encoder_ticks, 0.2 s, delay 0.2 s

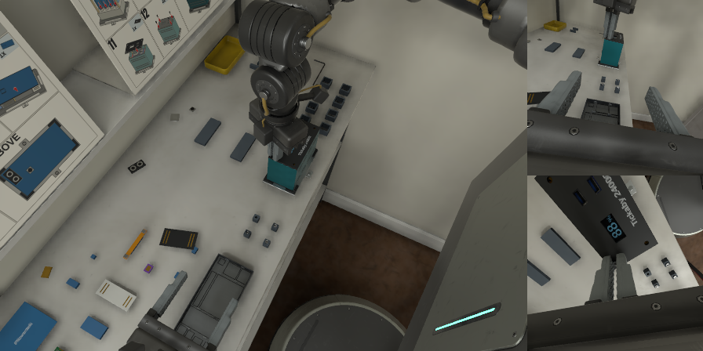R joints 83 26 -96 113 -85 -10 103, 445 -169 964, 0 -1 -100, -96 27 0, 6. L joints 52 59 -104 113 8 26 -135, 381 135 983, 12 -98 -14, -99 -12 0, 84. Torso joints 841. Base. Camera 239 205 1585, 27 -43 -86, -83 -56 2
2988,2339,955,3336,1083,1936,3225,6,2634,2720,868,3338,2137,2342,512,84,841,0,0,2048

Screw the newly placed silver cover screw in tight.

2988,2339,956,3334,1083,1938,3363,5,2634,2720,868,3338,2137,2342,512,84,841,0,0,2048
